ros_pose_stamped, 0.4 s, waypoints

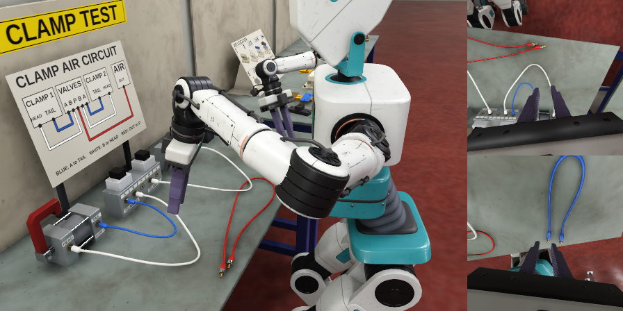R 220 -305 68, -33 28 -90, -63 -77 -1, 30. L 438 320 192, 24 0 -97, 0 100 0, 30. Base. Camera 177 1015 677, 16 -87 -46, -99 -16 -4
right_pose: {position: {x: 0.2201, y: -0.3049, z: 0.0679}, orientation: {x: -0.919, y: 0.328, z: 0.207, w: 0.077}}
right_gripper: {position: 0.0300}
left_pose: {position: {x: 0.4382, y: 0.3205, z: 0.1924}, orientation: {x: -0.001, y: 0.992, z: 0.001, w: 0.122}}
left_gripper: {position: 0.0300}
base: {forward: 0.0000, left: 0.0000, turn_left: 0.000}

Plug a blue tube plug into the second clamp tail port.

right_pose: {position: {x: 0.2133, y: -0.3107, z: 0.0506}, orientation: {x: -0.925, y: 0.308, z: 0.210, w: 0.069}}
left_pose: {position: {x: 0.4383, y: 0.3202, z: 0.1923}, orientation: {x: -0.001, y: 0.992, z: 0.001, w: 0.122}}
base: {forward: 0.0001, left: 0.0000, turn_left: 0.000}
